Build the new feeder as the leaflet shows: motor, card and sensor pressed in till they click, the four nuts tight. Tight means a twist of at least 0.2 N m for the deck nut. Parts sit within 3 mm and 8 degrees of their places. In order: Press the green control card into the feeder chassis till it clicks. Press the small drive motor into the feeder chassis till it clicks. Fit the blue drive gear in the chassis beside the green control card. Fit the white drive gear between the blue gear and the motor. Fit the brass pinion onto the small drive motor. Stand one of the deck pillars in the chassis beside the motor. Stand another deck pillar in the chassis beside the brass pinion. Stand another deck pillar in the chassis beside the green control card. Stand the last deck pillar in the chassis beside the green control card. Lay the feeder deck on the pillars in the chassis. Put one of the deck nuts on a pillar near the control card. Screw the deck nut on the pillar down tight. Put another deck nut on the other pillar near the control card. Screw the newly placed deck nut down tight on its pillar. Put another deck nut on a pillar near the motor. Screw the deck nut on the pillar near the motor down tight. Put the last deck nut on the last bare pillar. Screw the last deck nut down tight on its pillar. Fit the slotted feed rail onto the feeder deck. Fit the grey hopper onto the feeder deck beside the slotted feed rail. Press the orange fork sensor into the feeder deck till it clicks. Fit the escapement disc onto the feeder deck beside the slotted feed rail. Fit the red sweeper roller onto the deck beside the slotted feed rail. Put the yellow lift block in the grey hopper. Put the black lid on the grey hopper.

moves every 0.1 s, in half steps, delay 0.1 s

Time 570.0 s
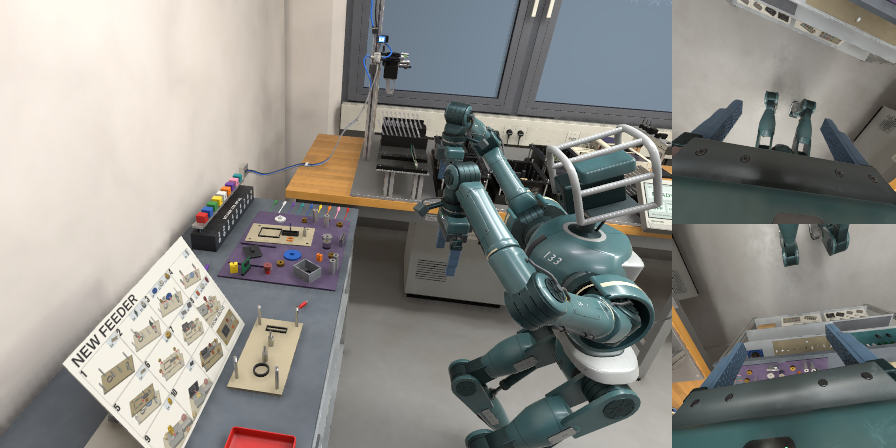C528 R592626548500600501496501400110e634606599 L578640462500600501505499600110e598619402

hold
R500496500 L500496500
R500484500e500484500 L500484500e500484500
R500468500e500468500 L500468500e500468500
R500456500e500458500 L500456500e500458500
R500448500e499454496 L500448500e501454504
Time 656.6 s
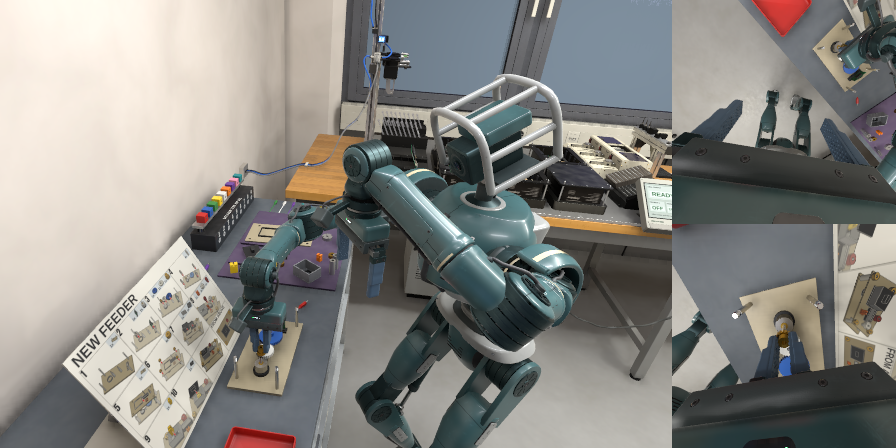C528 R468686431502600500401502515015e488640503 L520612406500600501461499592110e565591361

hold
hold
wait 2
R498504498
R498508498
R500510498
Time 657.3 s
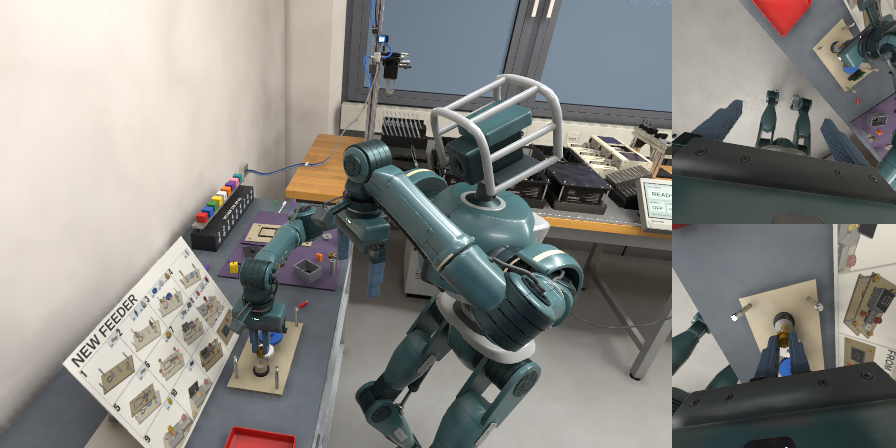C528 R467687430502600500401502515015e488640503 L520612406500600501461499592110e565591361

R500510498
R500508498
R500506500
R500506500
R500508500
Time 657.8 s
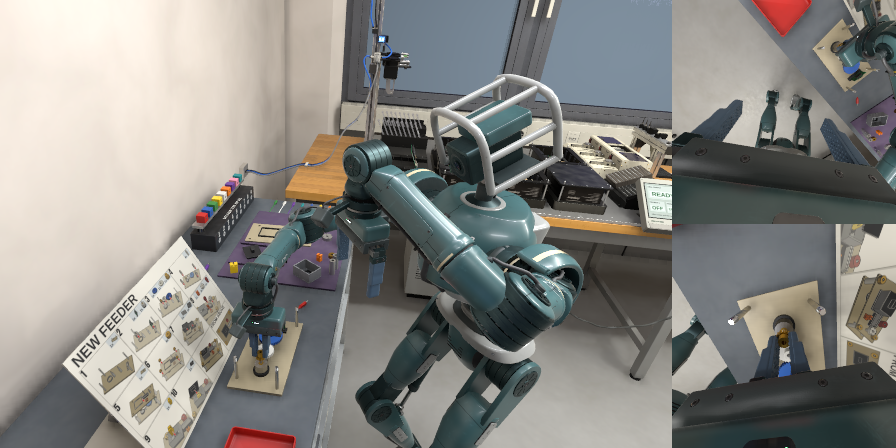C528 R467689430502600500401502515015e489641503 L520612406500600501461499592110e565591361

R500508500
R500508500
R500508500
R500506500
R500506500
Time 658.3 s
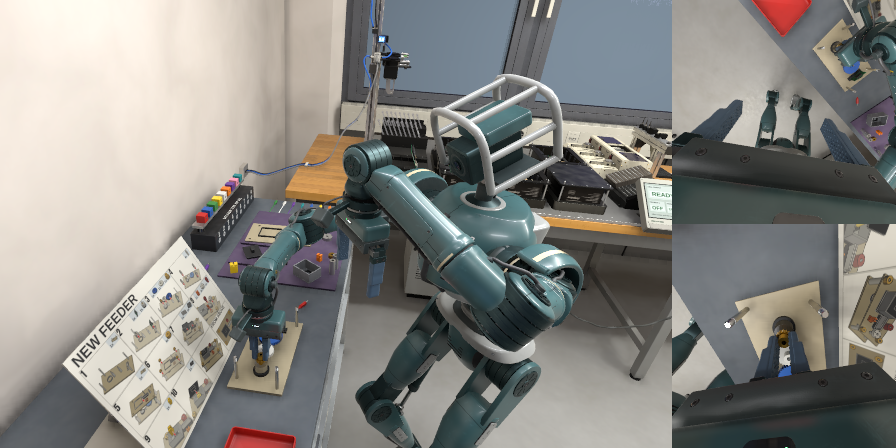C528 R467691430502600500401502515015e489642503 L520612406500600501461499592110e565591361

R500506500
R500508500
R500508500
R500506500
R500506500
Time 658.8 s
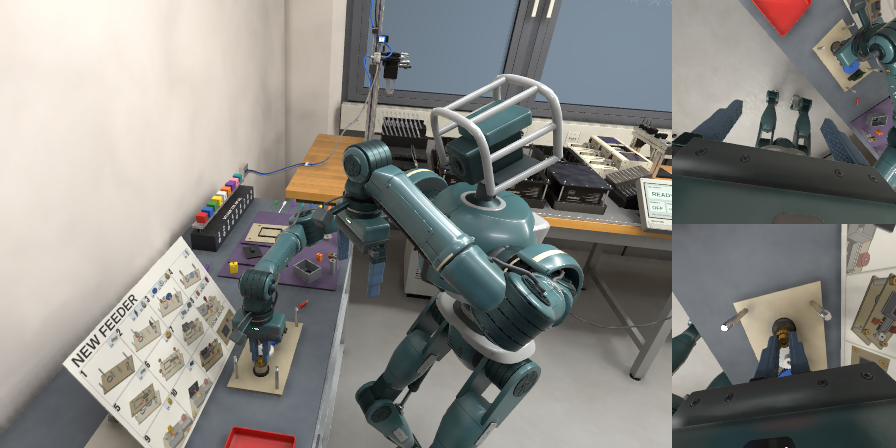C528 R467693430502600500401502515015e489643503 L520612406500600501461499592110e565591361

R500508500
R500500500
hold
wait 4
R500500500500500500517
hold
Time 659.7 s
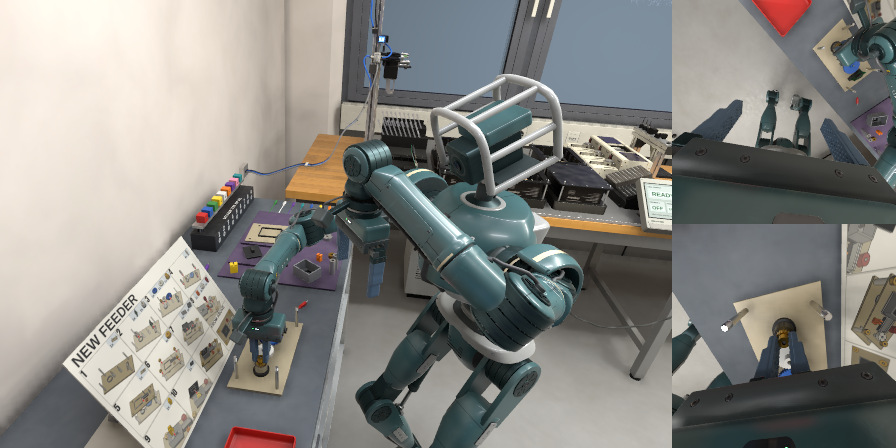C528 R467693430502600500401502515015e489643503 L520612406500600501461499592110e565591361

hold
hold
R500498500
R500488500
R500472500
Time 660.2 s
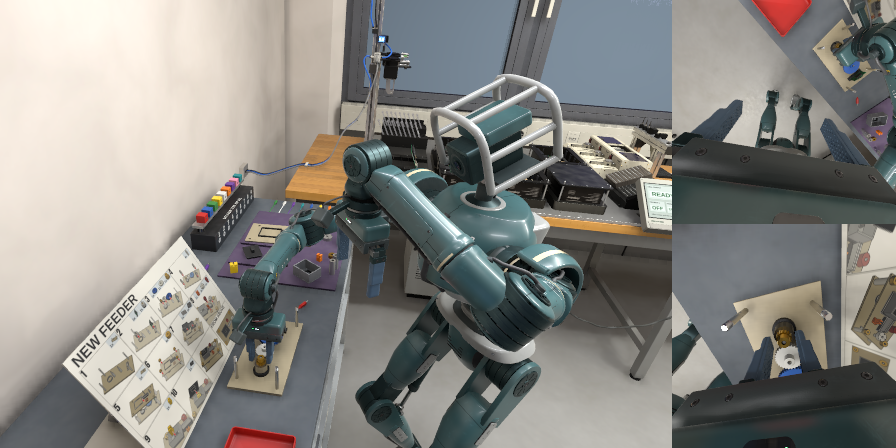C528 R467693430502600500401502515032e489643503 L520612406500600501461499592110e565591361

R500452502
R500442512
R498448543502502500500
R498466576502504500500
R500484594500504500500
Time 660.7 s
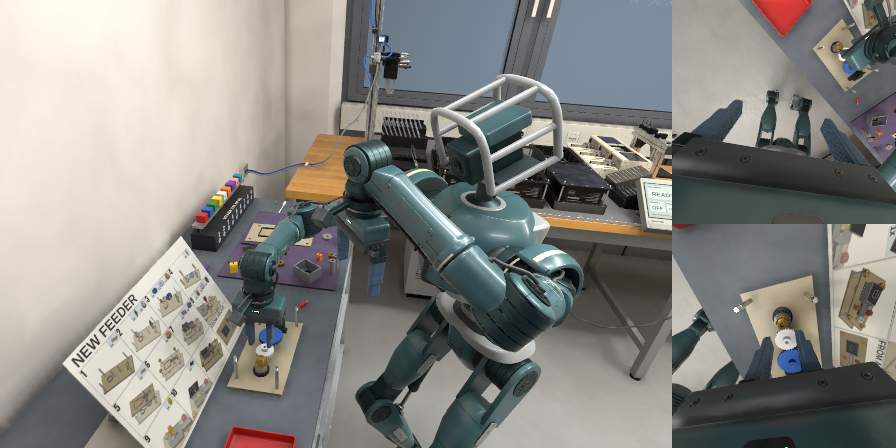C528 R467681434502600500401502516032e487638506 L520612406500600501461499592110e565591361

R501496598500504500500
R499500598
R497500600502504498500
R497500598502504498500
R499500598500504500500
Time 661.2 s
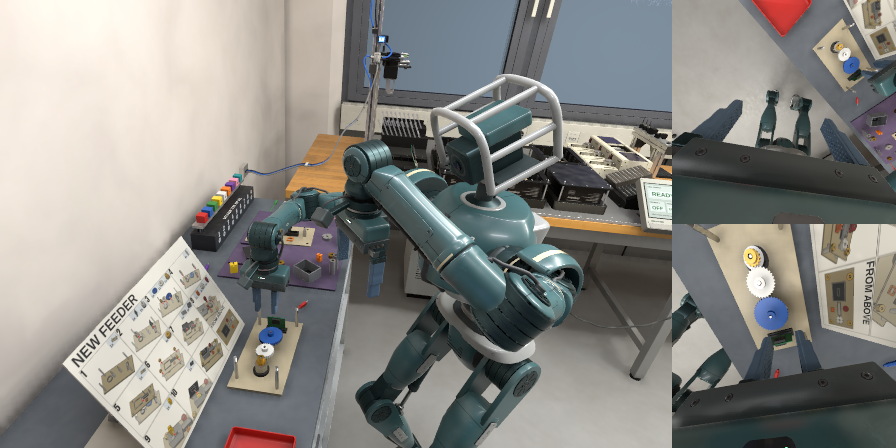C528 R467679460501600500402501519032e488638532 L520612406500600501461499592110e565591361

R499498600500504500500
R499498600500504500500
R499498598502504498500
R497500598502504498500
R499500598500504500500
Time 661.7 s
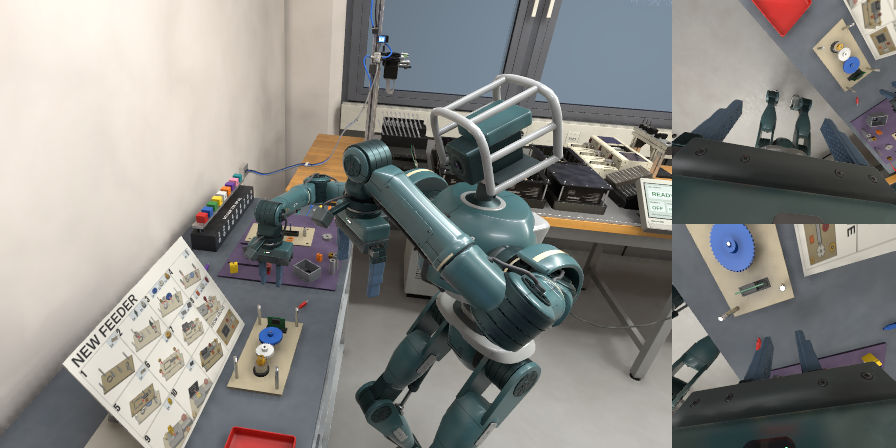C528 R467678487501600500403501523032e496637556 L520612406500600501461499592110e565591361

R501500598500504500500
R503500597500504500500
R505500599502504500500
R507500598502504500500
R509500596500504500500
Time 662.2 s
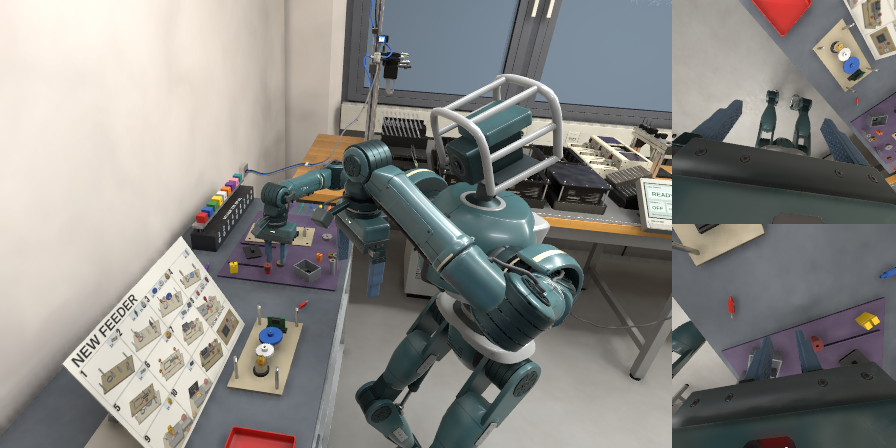C528 R467678514501600500404501527032e510632576 L520612406500600501461499592110e565591361

R511500598500504500500
R515498597
R515498599500504498500
R517500597500504500500
R519500598502504500500
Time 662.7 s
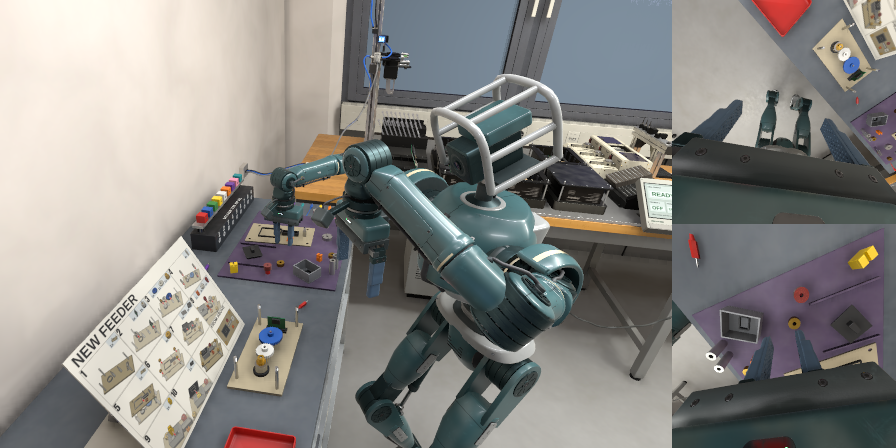C528 R470678540502600499405502530032e528624589 L520612406500600501461499592110e565591361

R523500597
R525500597500502500500e565474518
R527500597500504500500
R527500595
R527500595500502500500
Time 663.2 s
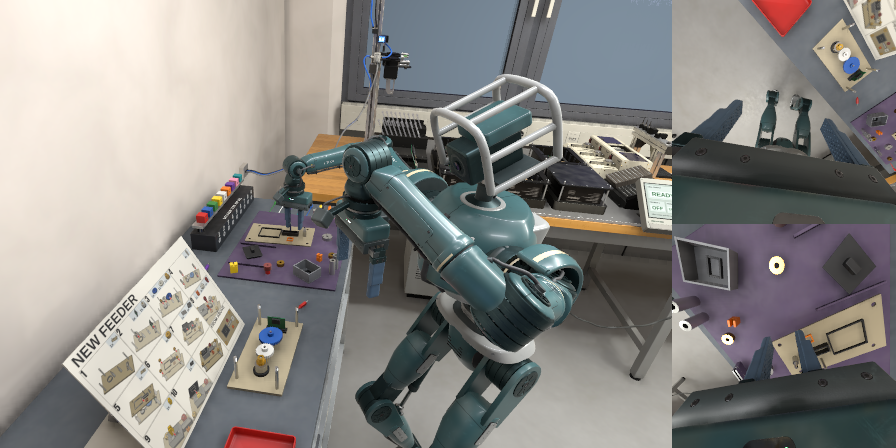C528 R477678566502600500405502533032e546616594 L520612406500600501461499592110e565591361

R527500595500502500500
R526500593500504500500
R527500597
R527500595502502500500e529498502
R529500594502502500500
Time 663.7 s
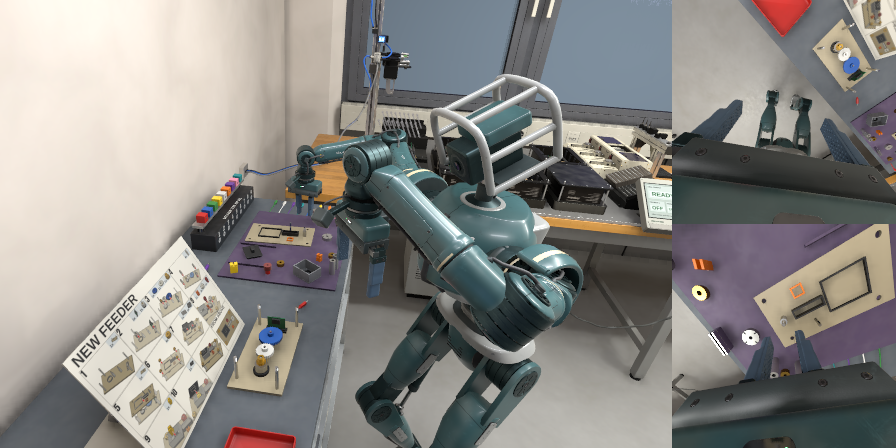C528 R484678592502600499406502535032e558610595 L520612406500600501461499592110e565591361

R528502592500504500500
R525502589
R521504575
R517516556502502500500
R512524538
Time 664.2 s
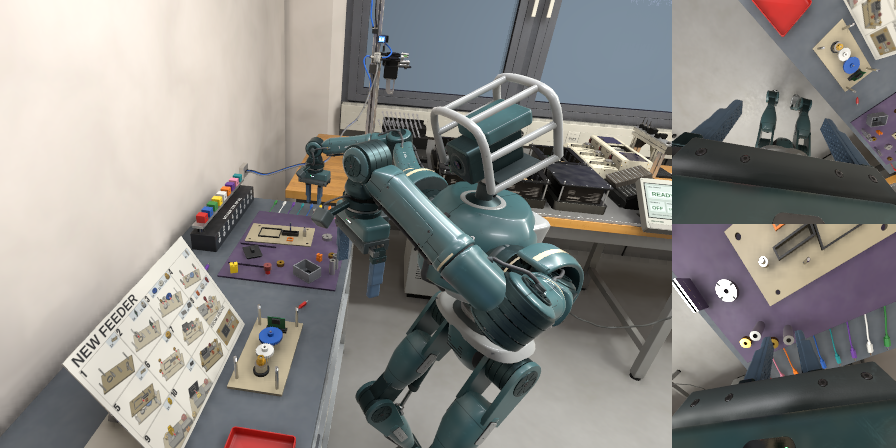C528 R491679616502600499407502537032e562610595 L520612406500600501461499592110e565591360

R504526520
R502524508
R500516502
R500508500
R500504500
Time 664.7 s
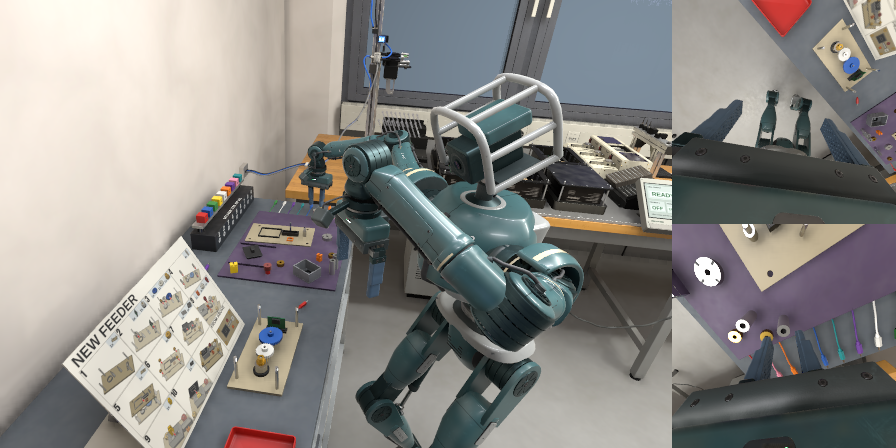C528 R493685621502600500407502538032e560612596 L520612406500600501461499592110e565591360

hold
hold
hold
R500502498
R500508498
R499516496
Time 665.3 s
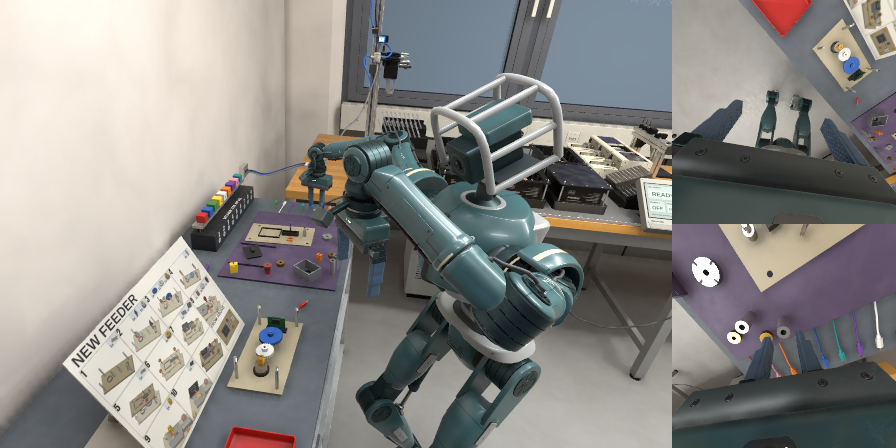C528 R493686621502600500407502538032e560612596 L520612406500600501461499592110e565591360

R499522496
R499526496e496512501
R498528498
R500524498
R500518500
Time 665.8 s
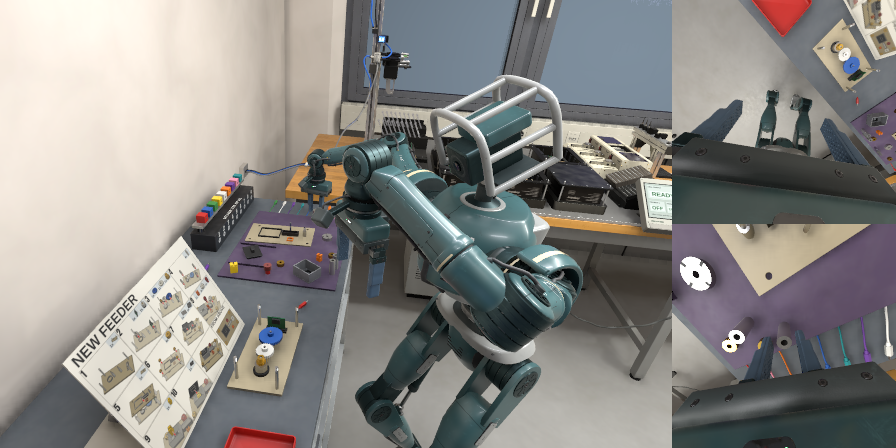C528 R492692620502600500407502538032e559614596 L520612406500600501460499592110e565591361

R500514500
R500510500
R500506500
hold
R500502500
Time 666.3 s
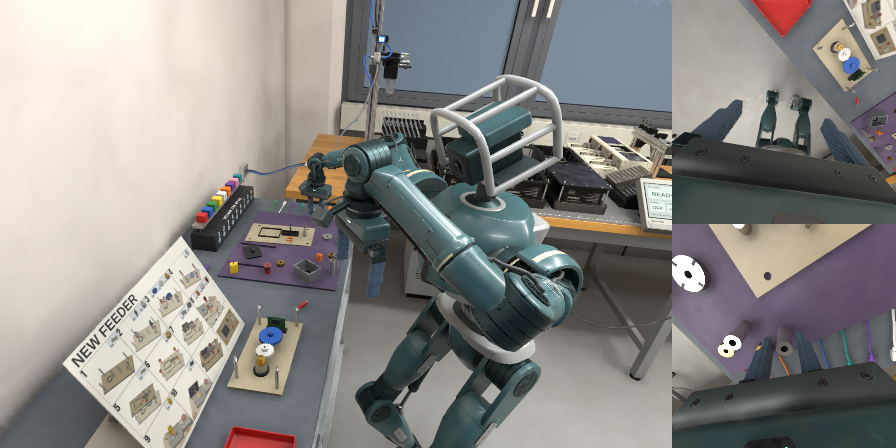C528 R492695620502600500407502538032e558614596 L520612406500600501461499592110e565591361

R500502500500500500468
hold
hold
hold
hold
